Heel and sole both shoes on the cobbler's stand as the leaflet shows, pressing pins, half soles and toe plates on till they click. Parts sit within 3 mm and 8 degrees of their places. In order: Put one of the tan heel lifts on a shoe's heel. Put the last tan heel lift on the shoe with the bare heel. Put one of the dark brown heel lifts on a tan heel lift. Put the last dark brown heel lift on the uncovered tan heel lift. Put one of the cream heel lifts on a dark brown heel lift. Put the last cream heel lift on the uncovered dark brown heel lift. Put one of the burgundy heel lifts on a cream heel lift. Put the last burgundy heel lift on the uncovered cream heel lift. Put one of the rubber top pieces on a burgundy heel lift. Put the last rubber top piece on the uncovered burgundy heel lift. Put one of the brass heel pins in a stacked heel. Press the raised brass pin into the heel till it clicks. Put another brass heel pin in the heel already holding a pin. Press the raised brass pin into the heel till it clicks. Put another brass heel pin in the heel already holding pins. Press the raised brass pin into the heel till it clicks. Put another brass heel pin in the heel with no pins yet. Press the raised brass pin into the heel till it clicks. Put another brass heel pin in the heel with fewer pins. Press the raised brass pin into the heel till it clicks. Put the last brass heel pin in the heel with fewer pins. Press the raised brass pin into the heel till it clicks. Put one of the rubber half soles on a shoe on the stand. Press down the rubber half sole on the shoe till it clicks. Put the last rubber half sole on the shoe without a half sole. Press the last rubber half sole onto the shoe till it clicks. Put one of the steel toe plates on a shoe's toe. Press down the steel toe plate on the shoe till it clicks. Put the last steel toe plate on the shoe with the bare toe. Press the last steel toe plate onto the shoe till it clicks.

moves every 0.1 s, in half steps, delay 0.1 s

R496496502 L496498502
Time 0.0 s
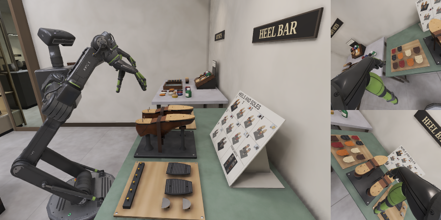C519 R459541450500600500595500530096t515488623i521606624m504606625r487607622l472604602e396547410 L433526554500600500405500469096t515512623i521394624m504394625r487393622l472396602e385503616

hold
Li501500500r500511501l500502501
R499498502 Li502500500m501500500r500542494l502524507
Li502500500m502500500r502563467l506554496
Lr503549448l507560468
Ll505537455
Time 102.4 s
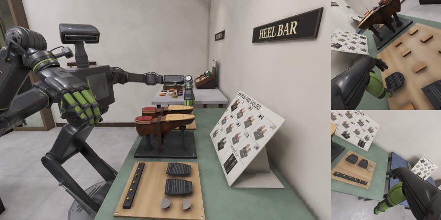C519 R441541362499600500595501468096t515488623i521606624m504606625r487607622l472604602e365547367 L536606558499600497510503599063t515493625i524414626m507414625r490460566l479460559e470555596

L499518502
L497506500
hold
L499498502
hold
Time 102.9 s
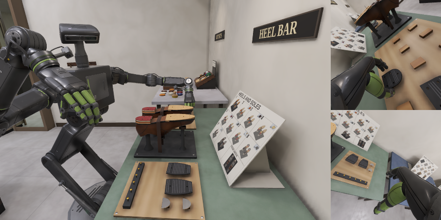C519 R440541362499600500595501468096t515488623i521606624m504606625r487607622l472604602e365547367 L536609558500600498510502600063t515493625i524414626m507414625r490460566l479460559e470556595

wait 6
L498498499
hold
L498498499
hold
hold
hold
hold
hold
L497504500
L496510502500498500500
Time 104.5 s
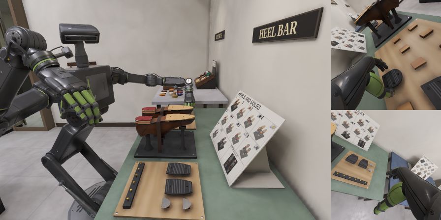C519 R440541362499600500595501468096t515488623i521606624m504606625r487607622l472604602e365547367 L536609558500600498510502600063t515493625i524414626m507414625r490460566l479460559e470556595

L497514500e496502502
L497514500e500498500
L497510500
L499506502
hold
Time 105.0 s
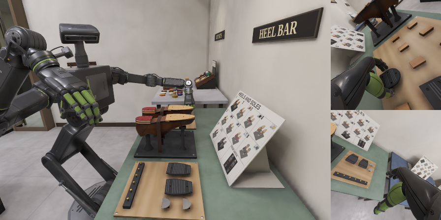C519 R440541362499600500595501468096t515488623i521606624m504606625r487607622l472604602e365547367 L536613558500600498509502600063t515493625i524414626m507414625r490460566l479460559e470557595

hold
hold
Lt500489500i500511500m499511500
Lt501496500i500501500m499502500
Lt500497500i500502500m500503500
Lt500499500i500502500m500501500
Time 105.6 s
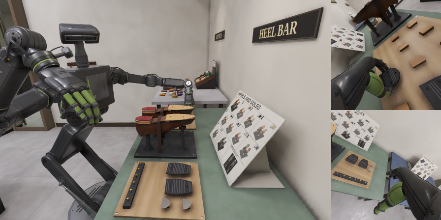C519 R440541362499600500595501468096t515488623i521606624m504606625r487607622l472604602e365547367 L536614558500600498509502600054t515488625i524418626m506419625r490460566l479460559e470557595

Lt500494499i499506499m500505499r500500498l500500498
Lr500500497
Lt501493499m500504499l500500497
Lr500500497
Li500504500r500500497l500500498
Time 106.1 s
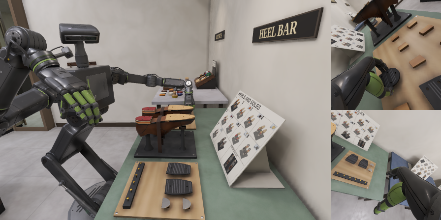C519 R440541362499600500595500468096t515488623i521606624m504606625r487607622l472604602e365547367 L536614558500600498509502600051t515487624i523421625m506421625r490460563l479460557e470557595

Lt500493500r500500497l500499498
hold
L498486499r500499498l500499498
L498466499
L493448489
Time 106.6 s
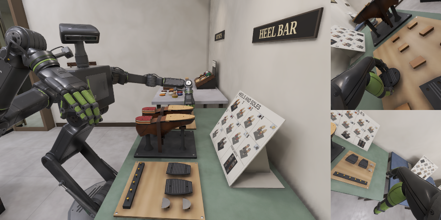C519 R440541362499600500595501468096t515488623i521606624m504606625r487607622l472604602e365547367 L536611557500600498509502600051t515487624i524421625m506421625r490459559l478459553e470556596

L482438472r499499499l500500499
L470436452
L460436433
L453438422
L452438421
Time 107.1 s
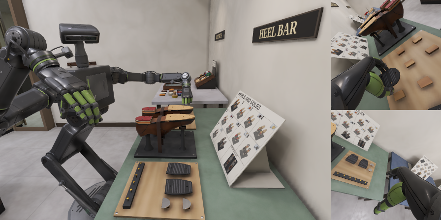C519 R440541362499600500595501468096t515488623i521606624m504606625r487607622l472604602e365547367 L528594543500600498509502600051t515487624i524421625m506421625r490458558l478459552e468551601

L452438421e504478501
L452436421
L452436421
L452436421
L452438421498502499500
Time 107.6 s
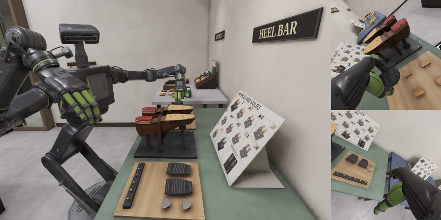C519 R440541362499600500595501468096t515488623i521606624m504606625r487607622l472604602e366547367 L515577521500600498509502600051t515487624i524421625m506421625r490458558l478459552e471546598

L450442419
L450452417
L447462414e530486455
L445474410e530482452
L443488409
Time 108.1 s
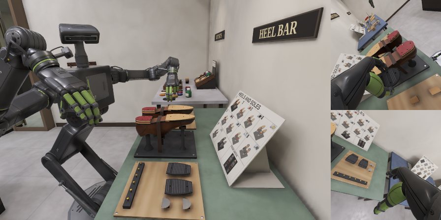C519 R440541362499600500595501468096t515488623i521606624m504606625r487607622l472604602e366547367 L503566500500600498510502600051t515487624i524421625m506421625r490458558l478459552e477544590

L442498407
L443502406
L445502407
L442500407
L443500409
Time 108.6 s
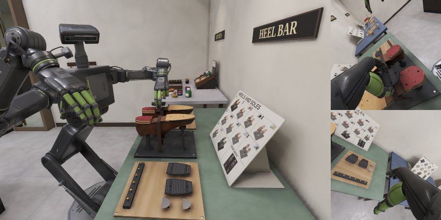C519 R440541361499600500595501468096t515488623i521606624m504606625r487607622l472604602e366547367 L488566473500600498510502600051t515487624i524421625m506421625r490458558l478459552e485542572

L443500409497502500500e514488415
L447500414
L452498423
L463504441
L477512462
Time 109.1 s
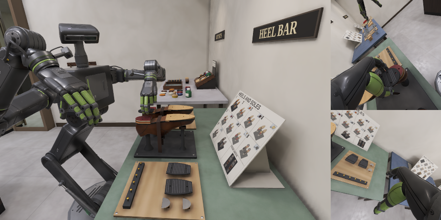C519 R440541361499600500595500468096t515488623i521606624m504606625r487607622l472604602e365547367 L474567449500600498511502599051t515487624i524421625m506421625r490458558l478459552e488539549

L488516483
L495516496
L497512503
hold
hold
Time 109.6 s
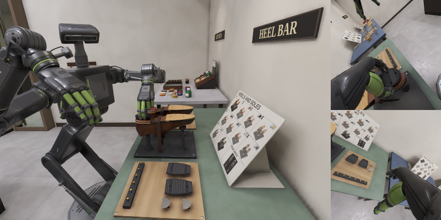C519 R440541362499600500595500468096t515488623i521606624m504606625r487607622l472604602e366547367 L472571446500600497511503599051t515487624i524421625m506421625r490458558l478459552e488541544

hold
hold
hold
hold
L499498504
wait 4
Lt499493499i500503500m500503500r500499499
hold
hold
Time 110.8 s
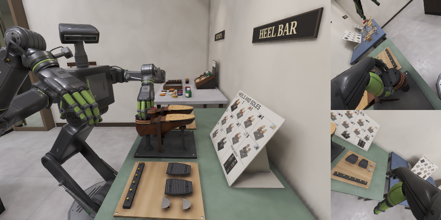C519 R440541361499600500595500468096t515488623i521606624m504606625r487607622l472604602e365547367 L472571446500600497511503599051t515487624i524421625m506421625r490458558l478459552e488541544

L500500503502500501500
L500502503503498505500
L499506504
L497506503
L499504502
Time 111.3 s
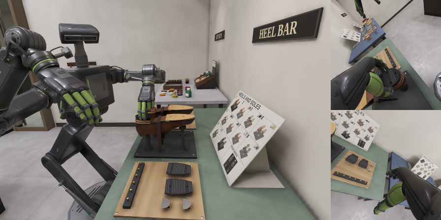C519 R440541361499600500595501468096t515488623i521606624m504606625r487607622l472604602e365547367 L472572446498600499510501600051t514487624i524421626m506420625r490458557l478459552e488542544

hold
Lt502493500
Lt502494500i500505499m500505499
Lt501494500
hold
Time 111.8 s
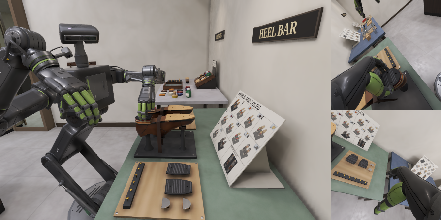C519 R440541361499600500595500468096t515488623i521606624m504606625r487607622l472604602e365547367 L472573446498600499510501600048t515485624i524423625m506422625r490457557l478459552e488542544

Lt500494500i500503500m500503500
Lt500497500i500501500m500501500
L499498504t500500499i500499500m500499500
Lt500502500i500497500m500497500
Lt500504500i500496500m500496500
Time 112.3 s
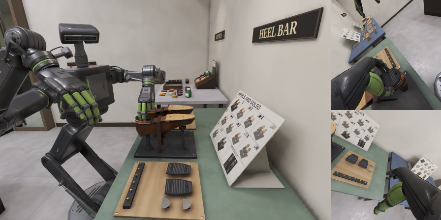C519 R440541361499600500595501468096t515488623i521606624m504606625r487607622l472604602e365547367 L472573446498600499510501600052t515488624i524421625m506420626r490457557l478459552e488542544

Lt501505500i500493500m500493500r500500502l501502502
Lt501503500i500495500m500495500r500501505l500501504
Lt500501500r500500504l500501505
Lr500502505
Ll501501502
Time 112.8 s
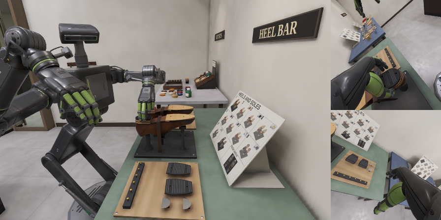C519 R440541361499600500595500468096t515488623i521606624m504606625r487607622l472604602e365547367 L472573446498600499510501600063t515493624i524414625m507414626r490458562l478461557e488542544

L499494502r500501503l500500502
L499478504r500500502l500500502
L501464508
L505468522
L511480543
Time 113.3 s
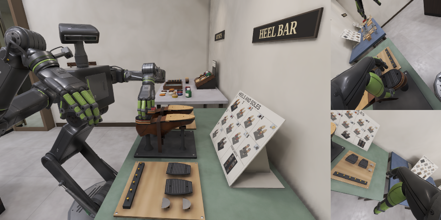C519 R440541361499600500595501468096t515488623i521606624m504606625r487607622l472604602e365547367 L472569446498600499510501600063t515493624i524414625m507414626r490460566l478461560e488541544

L519488571e501496568
L526492594
L531494607
L531496609
L533496608501500498500
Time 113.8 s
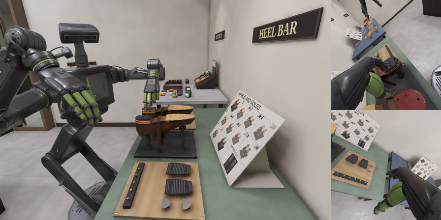C519 R440541362499600500595501468096t515488623i521606624m504606625r487607622l472604602e365547367 L479566469498600498509502600063t515492624i524414625m507414626r490460566l478461560e485541569

L533496608
L533496608
L533500608500500500500e456500591
L533506608
L531512607
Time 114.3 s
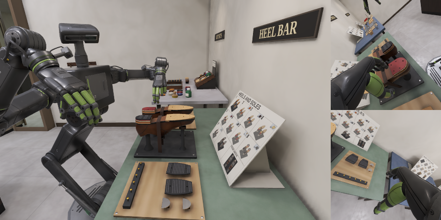C519 R440541361500600500595500468096t515488623i521606624m504606625r487607622l472604602e366548367 L488566498499600498509502600063t515492624i524414625m506414626r490460566l478461560e474543594

L531520604
L530532601
L532540599
L532546597501500498500
L527548596
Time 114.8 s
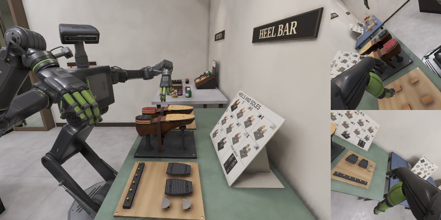C519 R440541362499600500595500468096t515488623i521606624m504606625r487607622l472604602e366547367 L496573523499600498509502600063t515492624i524414625m506414626r490460566l478461560e462544608

L526548594
L527546596
L527546596
L530548595
L532548597
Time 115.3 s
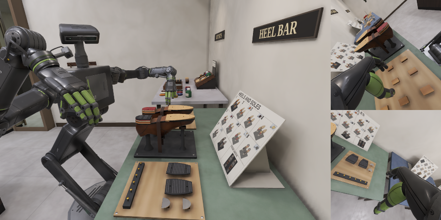C519 R440541362500600500595500468096t515488623i521606624m504606625r487607622l472604602e366547367 L504586549499600498509502600063t515492624i524414625m506414626r490460566l478461560e450544617

L532546597
L528546594
L525546586500500497500e499498502
L519544573
L514542548
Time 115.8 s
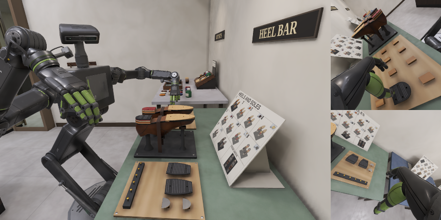C519 R440541362499600500595500468096t515488623i521606624m504606625r487607622l472604602e366547367 L512600574500600498509502600063t515492624i524414625m506414626r490460566l478461560e447544618

L505542522
L502530507
L499518502
L497508500
hold
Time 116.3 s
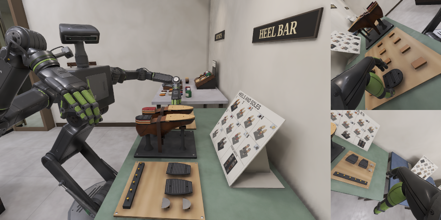C519 R440541362499600500595500468096t515488623i521606624m504606625r487607622l472604602e366547367 L514609581500600498509502600063t515492624i524414625m506414626r490460566l478461560e449546617

hold
hold
hold
L498498499
L500498497
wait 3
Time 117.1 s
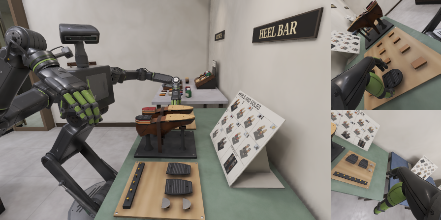C519 R440541362499600500595500468096t515488623i521606624m504606625r487607622l472604602e366547367 L514609581501600498509502600063t515492624i524414625m506414626r490460566l478461560e449546617

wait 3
L497504500
L494510501
L494514501
L496514502
L499510502
L500506500
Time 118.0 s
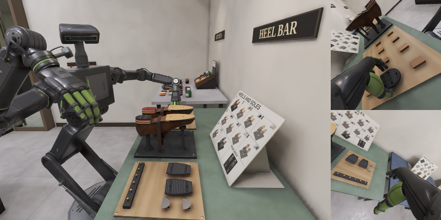C519 R440541362499600500595500468096t515488623i521606624m504606625r487607622l472604602e366547367 L513613581500600498509502600063t515492624i524414625m506414626r490460566l478461560e449547617

hold
hold
hold
Lt500489500i499511500m500511500
Lt500496500i499502500m500502500l501500499
Lt500497500i500503500m500503500l501500500
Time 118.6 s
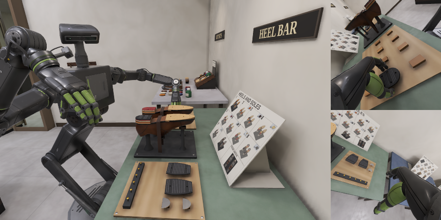C519 R440541362499600500595500468096t515488623i521606624m504606625r487607622l472604602e366547367 L513613581500600498509502600058t515490625i524417625m506417626r490460566l478461560e449547617

Li500501500m500502500
Lt501494500i500505500m500505499r500500498l500500499
Lm500505499r500500497l500500497
Lt500493499
Lt500492499r500500497l501499497
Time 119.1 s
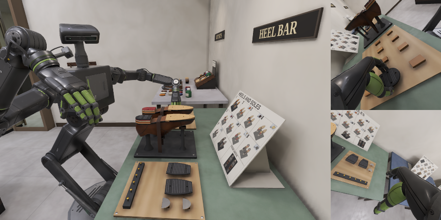C519 R440541362499600500595500468096t515488623i521606624m504606625r487607622l472604602e366547367 L513613581501600498509502600052t515487625i524420626m507421625r490460564l479461558e449547617

Li500504499r500500497
Ll501499498
Lt500493500r500500497l500500498
L498486499
L498466499r500499498l500499498
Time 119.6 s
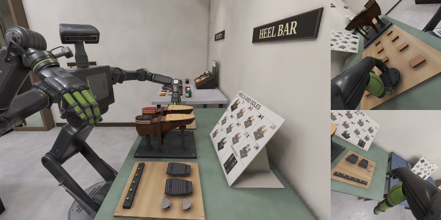C519 R440541362499600500595500468096t515488623i521606624m504606625r487607622l472604602e366547367 L513613581500600498509502600051t515487625i524421625m507421625r490460560l479460554e449547617

L493450489
L486444470
L478444445
L470446423
L465448414
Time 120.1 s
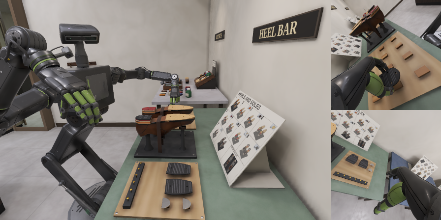C519 R440541362499600500595500468096t515488623i521606624m504606625r487607622l472604602e366547367 L510600572501600498509502600051t515487625i524421625m507421625r490459558l479459552e446543619

L463448410499500502500
L463450410
L462450408
L462450408
L463448410
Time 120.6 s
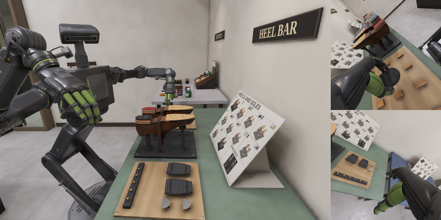C519 R440541362499600500595500468096t515488623i521606624m504606625r487607622l472604602e366547367 L500587547500600498509502600051t515487625i524421625m507421625r490459558l479459552e449543618

L465448408e539502475
L463448407e547502466
L463448407e554502457
L465448408499502502500e558498452
L465454408
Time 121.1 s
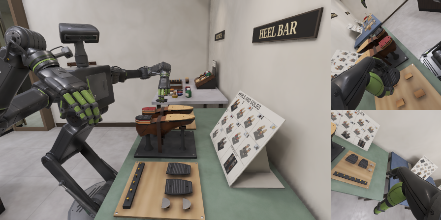C519 R440541362499600500595500468096t515488623i521606624m504606625r487607622l472604602e365547367 L491573522500600498510502600051t515487625i524421625m507421625r490459558l479459552e462543608

L464464405
L461474403
L460486399
L462496406
L465500414
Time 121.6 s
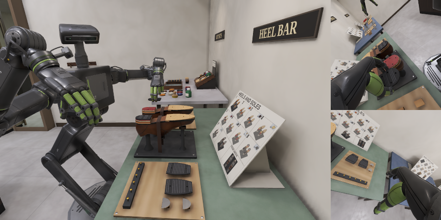C519 R440541362499600500595501468096t515488623i521606624m504606625r487607622l472604602e366547367 L482566497499600498510502599051t515487625i524421625m507421625r490459558l479459552e475543592

L471506434e528496445
L481512461
L490516484
L495518496
L499514502
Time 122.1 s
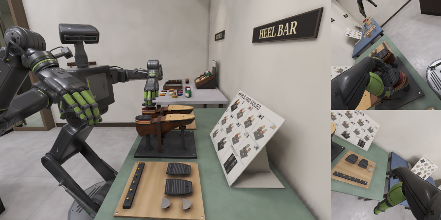C519 R440541361500600500595500468096t515488623i521606624m504606625r487607622l472604602e365547367 L476569481500600498510502599051t515487625i524421625m507421625r490459558l479459552e482544579

hold
hold
hold
L497498503
hold
hold
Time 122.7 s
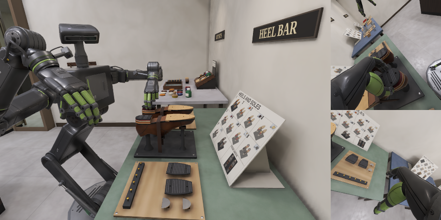C519 R440541361499600500595500468096t515488623i521606624m504606625r487607622l472604602e365547367 L476571481500600498510502599051t515487625i524421625m507421625r490459558l479459552e482544579

hold
hold
hold
hold
L499498504t501492499i499503500r500499499
hold
L499498504
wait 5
L499502504
